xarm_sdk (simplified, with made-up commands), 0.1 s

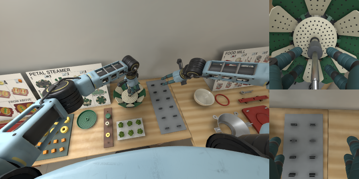R 495 -320 174, 42 2 -91, 4 -100 0, 112, tips 18 -66 131, 19 65 131, -19 65 132, -19 -65 131. L 500 -50 122, -1 0 -100, 89 46 -1, 40, tips 19 28 131, 19 -28 131, -19 -28 131, -19 28 131. Base. Head -9 57. Camera 123 -13 705, 53 -8 -84, -15 -99 0
right.set_servo_cartesian([494.8, -319.7, 174.0, 179.9, -25.1, 2.4])
right.set_gripper_position(850)
right.move_thumb(18.4, -66.0, 131.2)
right.move_index(18.6, 65.4, 131.3)
right.move_middle(-18.6, 65.5, 131.6)
right.move_ring(-18.6, -65.5, 131.2)
left.set_servo_cartesian([499.8, -50.2, 122.1, -179.5, 0.0, 117.7])
left.set_gripper_position(308)
left.move_thumb(18.9, 28.4, 130.7)
left.move_index(18.6, -28.3, 131.2)
left.move_middle(-18.6, -27.8, 131.1)
left.move_ring(-18.6, 27.8, 130.9)
base.move(0.0, 0.0, 0.0)
head.move(-8.7, 57.2)

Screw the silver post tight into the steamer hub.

right.set_servo_cartesian([494.7, -319.6, 174.1, 179.8, -25.1, 2.4])
right.move_thumb(18.4, -65.6, 131.2)
right.move_index(18.6, 66.0, 131.7)
right.move_middle(-18.6, 65.9, 131.4)
right.move_ring(-18.6, -65.9, 131.6)
left.set_servo_cartesian([506.7, -45.0, 122.3, -179.5, -0.1, 143.2])
left.set_gripper_position(309)
left.move_thumb(18.9, 28.9, 130.7)
left.move_index(18.6, -28.7, 131.3)
left.move_middle(-18.6, -27.5, 131.2)
left.move_ring(-18.6, 27.7, 130.9)
base.move(-0.1, 0.2, 0.0)
head.move(-8.6, 57.2)
